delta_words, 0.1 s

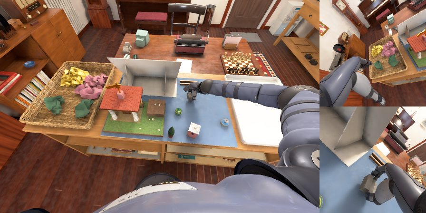R 212 657 529, 0 100 0, -10 0 99, 39, tips 15 18 124, 23 72 125, 6 72 125, -10 42 56, -22 42 51. L -523 249 178, 0 100 0, 20 0 -98, 96, tips 15 12 123, 21 -106 124, 4 -106 125, -13 -107 122, -28 -104 102. Base. Head -11 56. Camera 713, 0 83 56, 100 0 0

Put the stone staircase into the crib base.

R right 7 up 1 near 9 cw 9 close 15t501515497i499492498m500493498r500500500l501499501 L right 0 B500500500
